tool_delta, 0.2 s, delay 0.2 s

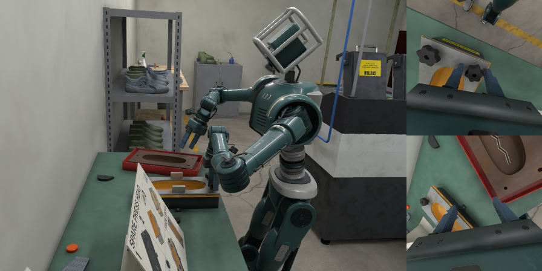R -42 532 1458, -41 90 -13, 44 32 84, 80. L 73 600 1224, -1 100 0, 29 0 -96, 47. Base. Camera 697, 2 31 95, 100 -6 0

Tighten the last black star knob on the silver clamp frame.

L501500499500500411500
